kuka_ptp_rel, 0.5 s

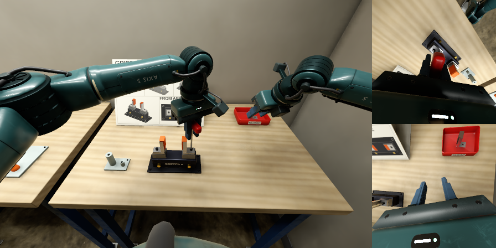R joints 98 71 -91 116 -106 70 43, 504 -306 170, 53 6 -85, 9 -100 -1, 38. L joints 96 0 -87 76 -86 95 -82, 450 -75 154, 1 1 -100, -37 93 0, 17. Torso joints 370. Base. Head -8 39. Camera 114 -11 469, 77 -10 -63, -13 -99 0

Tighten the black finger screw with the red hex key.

L: PTP_REL {A1 -1.09, A2 0.64, A3 1.38, A4 0.61, A5 -0.94, A6 0.46, A7 -62.86}
L: GRIP(0.0)
